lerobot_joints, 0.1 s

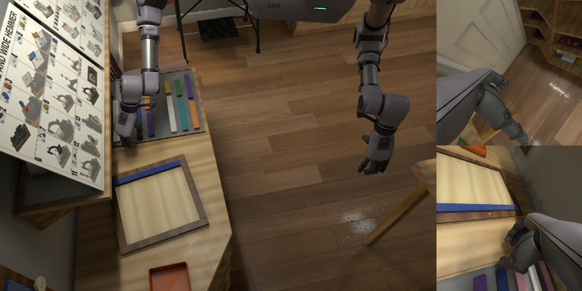R joints -43 46 99 17 -30 46, 227 -521 860, -15 7 -99, 93 -33 -16, 32, tips 15 23 124, 23 70 125, 5 70 125, -11 40 66, -27 37 59. L joints -32 9 126 6 -80 6, 224 299 915, -38 0 -92, -92 -1 38, 96, tips 15 12 123, 26 -105 124, 5 -106 125, -16 -106 122, -40 -102 103. Torso joints 705. Base. Camera 909 -80 1881, -56 -10 -82, -15 99 -3
{"right_j1.pos": -43.4, "right_j2.pos": 46.1, "right_j3.pos": 98.6, "right_j4.pos": 17.1, "right_j5.pos": -29.9, "right_j6.pos": 45.8, "right_grip.pos": 34, "right_thumb_x.pos": 14.9, "right_thumb_y.pos": 23.0, "right_thumb_z.pos": 124.3, "right_index_x.pos": 22.6, "right_index_y.pos": 70.3, "right_index_z.pos": 125.5, "right_middle_x.pos": 5.0, "right_middle_y.pos": 70.4, "right_middle_z.pos": 125.1, "right_ring_x.pos": -11.3, "right_ring_y.pos": 39.9, "right_ring_z.pos": 66.1, "right_little_x.pos": -27.0, "right_little_y.pos": 37.3, "right_little_z.pos": 59.3, "left_j1.pos": -31.7, "left_j2.pos": 8.9, "left_j3.pos": 126.1, "left_j4.pos": 6.1, "left_j5.pos": -79.8, "left_j6.pos": 5.9, "left_grip.pos": 100, "left_thumb_x.pos": 15.0, "left_thumb_y.pos": 12.0, "left_thumb_z.pos": 123.1, "left_index_x.pos": 25.9, "left_index_y.pos": -105.4, "left_index_z.pos": 124.4, "left_middle_x.pos": 5.0, "left_middle_y.pos": -106.2, "left_middle_z.pos": 125.3, "left_ring_x.pos": -16.1, "left_ring_y.pos": -106.3, "left_ring_z.pos": 121.7, "left_little_x.pos": -39.7, "left_little_y.pos": -102.0, "left_little_z.pos": 103.2, "t1.pos": 705.0, "forward.pos": 0.0, "left.pos": 0.0, "turn_left.pos": 0.0}

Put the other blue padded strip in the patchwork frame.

{"right_j1.pos": -48.0, "right_j2.pos": 45.3, "right_j3.pos": 97.7, "right_j4.pos": 3.2, "right_j5.pos": -27.8, "right_j6.pos": 65.9, "right_grip.pos": 34, "right_thumb_x.pos": 15.3, "right_thumb_y.pos": 23.3, "right_thumb_z.pos": 124.5, "right_index_x.pos": 22.6, "right_index_y.pos": 70.2, "right_index_z.pos": 125.5, "right_middle_x.pos": 5.0, "right_middle_y.pos": 70.2, "right_middle_z.pos": 125.1, "right_ring_x.pos": -11.3, "right_ring_y.pos": 39.9, "right_ring_z.pos": 66.2, "right_little_x.pos": -27.0, "right_little_y.pos": 37.3, "right_little_z.pos": 59.4, "left_j1.pos": -31.7, "left_j2.pos": 8.7, "left_j3.pos": 126.1, "left_j4.pos": 5.9, "left_j5.pos": -79.8, "left_j6.pos": 5.8, "left_grip.pos": 100, "left_thumb_x.pos": 15.0, "left_thumb_y.pos": 12.0, "left_thumb_z.pos": 123.1, "left_index_x.pos": 25.9, "left_index_y.pos": -105.4, "left_index_z.pos": 124.4, "left_middle_x.pos": 5.0, "left_middle_y.pos": -106.2, "left_middle_z.pos": 125.3, "left_ring_x.pos": -16.1, "left_ring_y.pos": -106.3, "left_ring_z.pos": 121.7, "left_little_x.pos": -39.7, "left_little_y.pos": -102.0, "left_little_z.pos": 103.2, "t1.pos": 705.0, "forward.pos": 0.0, "left.pos": 0.0, "turn_left.pos": 0.0}
